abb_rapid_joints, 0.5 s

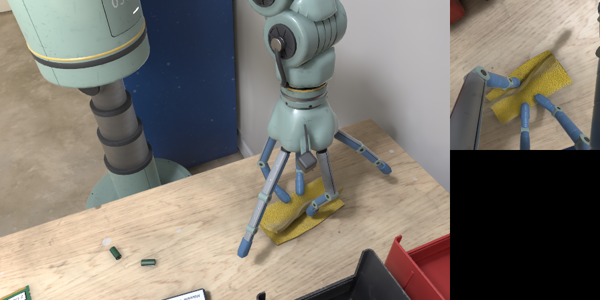R joints 26 35 -1 -1 -2 25 -168, 642 -290 907, 10 -7 -99, -81 58 -12, 33, tips 0 -23 192, 138 -45 166, 13 18 191, -13 18 191, -138 -45 165. Torso joints 329. Camera 703 -677 1410, -31 63 -71, 92 40 -5
MoveAbsJ [26.3,34.6,-1.0,-1.3,-1.8,25.0,-168.1], vmax, fine, tool0;
g_MoveTo 33.3;
Set_thumb [0.0,-23.3,191.6];
Set_index [137.6,-44.7,166.1];
Set_middle [13.4,18.4,191.3];
Set_ring [-13.3,18.3,191.2];
Set_little [-138.0,-44.8,165.5];
Set_torso [329.3];

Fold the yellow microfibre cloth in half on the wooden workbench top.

MoveAbsJ [26.5,32.8,-1.2,0.7,-1.7,24.1,-168.0], vmax, fine, tool0;
g_MoveTo 68.2;
Set_thumb [0.0,-42.7,191.4];
Set_index [137.5,-44.8,165.9];
Set_middle [24.6,34.3,191.2];
Set_ring [-25.1,34.2,191.2];
Set_little [-138.0,-44.5,165.4];
